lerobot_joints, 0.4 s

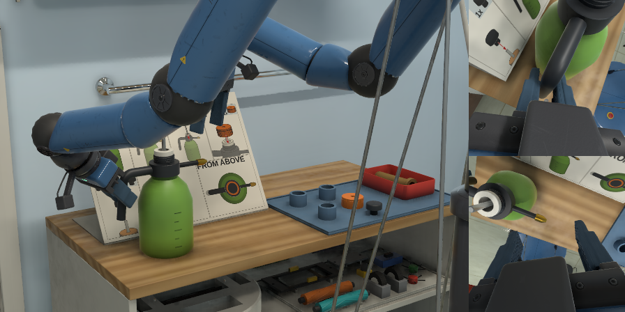R joints -24 27 86 1 -103 -1, 577 5 258, 15 8 -99, 42 -91 -1, 74. L joints 15 28 49 45 -83 -104, 602 192 129, 15 -69 -71, -98 -18 -3, 21. Torso joints 830. Base. Camera -645 895 594, 76 -60 -26, -62 -78 -1
{"right_j1.pos": -23.7, "right_j2.pos": 27.2, "right_j3.pos": 85.7, "right_j4.pos": 0.6, "right_j5.pos": -103.1, "right_j6.pos": -0.9, "right_grip.pos": 78, "left_j1.pos": 15.0, "left_j2.pos": 28.3, "left_j3.pos": 49.2, "left_j4.pos": 45.3, "left_j5.pos": -83.3, "left_j6.pos": -103.6, "left_grip.pos": 23, "t1.pos": 830.2, "forward.pos": 0.0, "left.pos": 0.0, "turn_left.pos": 0.0}

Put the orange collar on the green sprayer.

{"right_j1.pos": -13.4, "right_j2.pos": 19.8, "right_j3.pos": 88.3, "right_j4.pos": 0.4, "right_j5.pos": -100.9, "right_j6.pos": -3.4, "right_grip.pos": 78, "left_j1.pos": 15.0, "left_j2.pos": 28.3, "left_j3.pos": 49.1, "left_j4.pos": 45.3, "left_j5.pos": -83.3, "left_j6.pos": -103.6, "left_grip.pos": 0, "t1.pos": 830.3, "forward.pos": 0.0, "left.pos": 0.2, "turn_left.pos": 0.0}
